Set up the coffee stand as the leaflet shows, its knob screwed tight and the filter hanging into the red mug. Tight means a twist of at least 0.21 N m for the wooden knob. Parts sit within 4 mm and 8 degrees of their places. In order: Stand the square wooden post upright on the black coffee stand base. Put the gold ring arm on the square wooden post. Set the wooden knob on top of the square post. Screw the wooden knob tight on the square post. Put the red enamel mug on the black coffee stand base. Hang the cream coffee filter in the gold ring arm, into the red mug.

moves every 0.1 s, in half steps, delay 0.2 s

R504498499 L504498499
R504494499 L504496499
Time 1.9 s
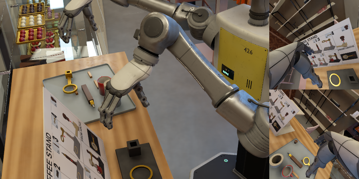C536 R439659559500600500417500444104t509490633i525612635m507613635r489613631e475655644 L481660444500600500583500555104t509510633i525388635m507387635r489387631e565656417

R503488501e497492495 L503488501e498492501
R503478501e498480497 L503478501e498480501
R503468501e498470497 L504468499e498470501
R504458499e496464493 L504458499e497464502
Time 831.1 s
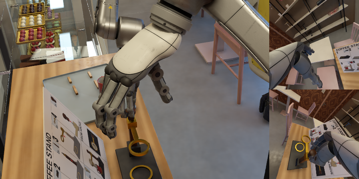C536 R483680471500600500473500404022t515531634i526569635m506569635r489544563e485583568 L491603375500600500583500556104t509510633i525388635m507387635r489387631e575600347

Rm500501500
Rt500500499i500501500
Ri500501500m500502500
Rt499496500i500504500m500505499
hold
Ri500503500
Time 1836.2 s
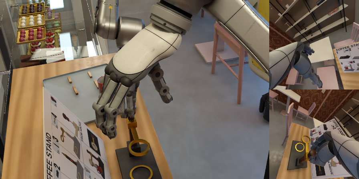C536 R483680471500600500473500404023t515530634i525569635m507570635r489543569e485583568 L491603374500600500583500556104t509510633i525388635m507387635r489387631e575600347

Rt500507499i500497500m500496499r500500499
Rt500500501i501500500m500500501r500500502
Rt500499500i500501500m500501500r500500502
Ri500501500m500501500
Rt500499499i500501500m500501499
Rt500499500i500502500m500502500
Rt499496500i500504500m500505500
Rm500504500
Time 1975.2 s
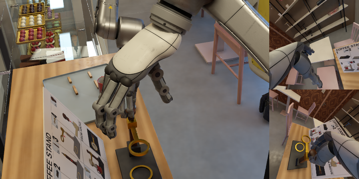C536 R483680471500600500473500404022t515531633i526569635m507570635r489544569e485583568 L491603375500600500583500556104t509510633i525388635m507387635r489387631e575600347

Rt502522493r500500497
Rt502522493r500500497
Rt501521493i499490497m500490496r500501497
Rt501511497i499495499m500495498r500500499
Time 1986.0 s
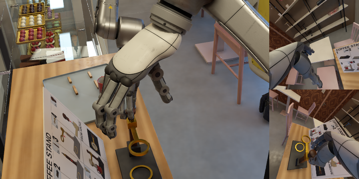C536 R483680471500600500473500404033t515526634i526575636m506575635r489543571e485583568 L491603374500600500583500556104t509510633i525388635m507387635r489387631e575600347

Rt500503500i500499500m500499500
Rt501510498i499496499m500496499r500500498
Rt502518494i499493497m500493496r500500497
Rt502520493i499491497m500491496r500500497
Rt502520493i499490497m500490496r500500497
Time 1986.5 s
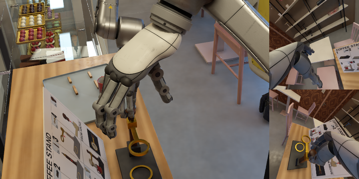C536 R483680471500600500473500404025t515530634i526571635m506571635r489543571e485583568 L491603375500600500583500556104t509510633i525388635m507387635r489387631e575600347

Rt502521493i498489497r500500497
Rt502522493m500489496r500500497
Rt502522493r500500497
Rt502522493m500490497r500501497
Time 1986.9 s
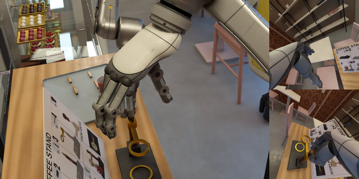C536 R483680471500600500473500404022t516532634i526569635m507570634r489543566e485583568 L491603375500600500583500556104t509510633i525388635m507387635r489387631e575600347

Rt501511497i499495499m500495498r500500499
Rt500501500i500501500m499500500r500500502
Rt500499500m500501500
Ri500501500
Rt500500499i500501500m500501500
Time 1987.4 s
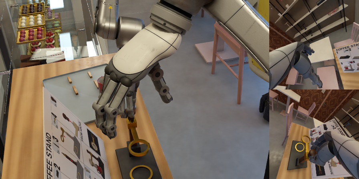C536 R483680471500600500473500404024t515530634i525570635m506570635r489544565e485583568 L491603375500600500583500556104t509510633i525388635m507387635r489387631e575600347

Rt500500499i500501500m500501500
Rt500497500i500504500m500505500
Rt499497500m500504500
hold
Rt500498500r500500502
Ri500501500m500501500r500500504
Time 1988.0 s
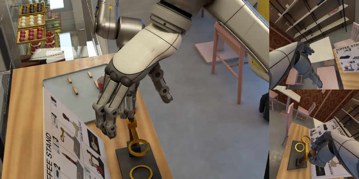C536 R483680471500600500473500404033t515526634i525575635m506575635r489544566e485583568 L491603374500600500583500556104t509510633i525388635m507387635r489387631e575600347

Ri500502500r500500504
Rr500500503
hold
Rt500502500i500497500m500497500r500500501
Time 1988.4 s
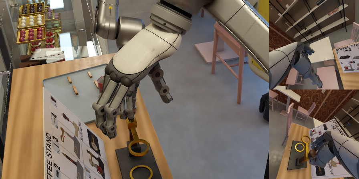C536 R483680471500600500473500404035t514525634i525577635m506576635r489544571e485583568 L491603375500600500583500556104t509510633i525388635m507387635r489387631e575600347

Rt501504500i500496500m500496500
Rm500496500
Ri500496500m500496500
Rt500502500i500496500m500496500
Rt500503500
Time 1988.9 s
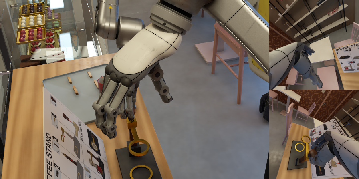C536 R483680471500600500473500404028t515529634i525573635m506572635r489544571e485583568 L491603375500600500583500556104t509510633i525388635m507387635r489387631e575600347

Rt500499500i500501500m501500500
Rt500508498i499497499m500496498r500500499
Rt501517495i499493498m500492497r500500497
Rt502523493i499490497m499489496
Rt502521493r500500497
Rt502522493i499489497m499489496r500500497
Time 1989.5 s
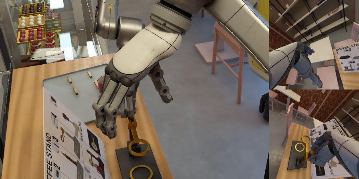C536 R483680471500600500473500404023t515530633i525569635m507570635r489544570e485583568 L491603374500600500583500556104t509510633i525388635m507387635r489387631e575600347

Rt502521493m500489496r500500497
Rt502521494r500500497
Rt501521494i498490497m500490496r500501497
Rt501511497i499495499m500495498r500500499
